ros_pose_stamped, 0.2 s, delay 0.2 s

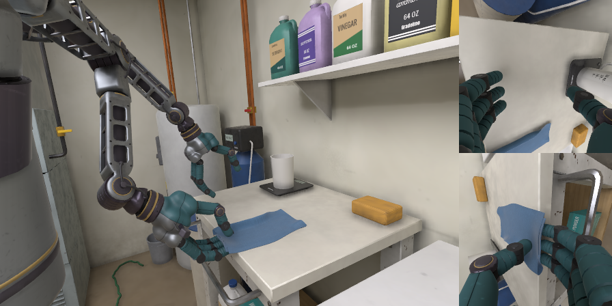R 480 -333 22, 55 -56 -62, -44 44 -79, 13, tips 0 -22 232, 37 20 234, 0 19 235, -37 19 235. L 813 -210 110, 33 -33 -88, 63 -62 47, 139, tips 0 86 232, 37 -82 235, 0 -82 235, -37 -82 235. Camera -175 -634 424, 92 35 -18, 34 -94 -9
right_pose: {position: {x: 0.4796, y: -0.3326, z: 0.0218}, orientation: {x: -0.343, y: 0.832, z: -0.404, w: 0.165}}
right_gripper: {position: 0.0135}
right_thumb: {thumb_x: 0.0000, thumb_y: -0.0223, thumb_z: 0.2316}
right_index: {index_x: 0.0368, index_y: 0.0198, index_z: 0.2345}
right_middle: {middle_x: 0.0000, middle_y: 0.0194, middle_z: 0.2346}
right_ring: {ring_x: -0.0368, ring_y: 0.0193, ring_z: 0.2347}
left_pose: {position: {x: 0.8128, y: -0.2103, z: 0.1101}, orientation: {x: 0.897, y: 0.372, z: 0.090, w: 0.223}}
left_gripper: {position: 0.1395}
left_thumb: {thumb_x: 0.0000, thumb_y: 0.0856, thumb_z: 0.2320}
left_index: {index_x: 0.0368, index_y: -0.0824, index_z: 0.2349}
left_middle: {middle_x: 0.0000, middle_y: -0.0821, middle_z: 0.2349}
left_ring: {ring_x: -0.0368, ring_y: -0.0822, ring_z: 0.2349}

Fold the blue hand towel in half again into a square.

right_pose: {position: {x: 0.4774, y: -0.3304, z: 0.0209}, orientation: {x: -0.343, y: 0.832, z: -0.404, w: 0.165}}
right_gripper: {position: 0.0005}
right_thumb: {thumb_x: 0.0000, thumb_y: -0.0160, thumb_z: 0.2316}
right_index: {index_x: 0.0369, index_y: 0.0120, index_z: 0.2345}
right_middle: {middle_x: 0.0000, middle_y: 0.0116, middle_z: 0.2346}
right_ring: {ring_x: -0.0369, ring_y: 0.0115, ring_z: 0.2347}
left_gripper: {position: 0.1397}
left_thumb: {thumb_x: 0.0000, thumb_y: 0.0847, thumb_z: 0.2324}
left_index: {index_x: 0.0369, index_y: -0.0819, index_z: 0.2348}
left_middle: {middle_x: 0.0000, middle_y: -0.0822, middle_z: 0.2348}
left_ring: {ring_x: -0.0369, ring_y: -0.0820, ring_z: 0.2349}
